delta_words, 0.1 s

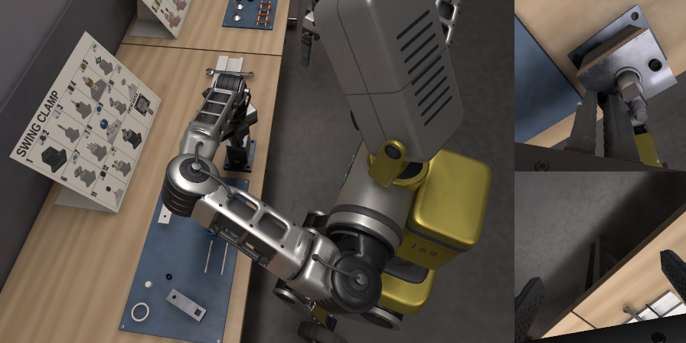R 150 664 765, 0 100 0, -65 0 -76, 110. L -75 788 548, 0 100 0, 82 0 57, 8. Base. Camera 898, -2 87 50, 100 2 0

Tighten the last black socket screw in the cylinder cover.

R right 0 L left 2 cw 25 close 8 B500500500
